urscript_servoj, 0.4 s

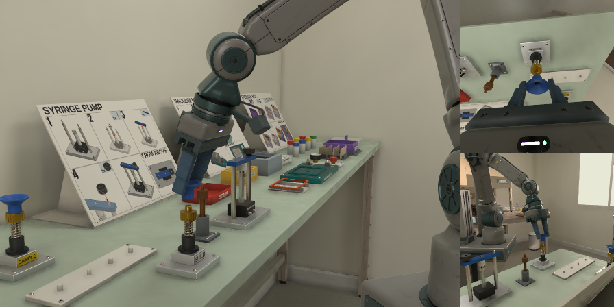R joints 107 21 75 123 -39 36 35, 392 -311 148, 25 -24 -94, 68 73 0, 45. Torso joints 533. Camera 582 461 318, -32 -94 -15, -95 32 1
servoj([1.8749, 0.3629, 1.3095, 2.1457, -0.6888, 0.6362, 0.6091])
rq_move(151)
set_torso([0.533])

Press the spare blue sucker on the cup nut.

servoj([1.8639, 0.3658, 1.2958, 2.1497, -0.6971, 0.6285, 0.6160])
rq_move(174)
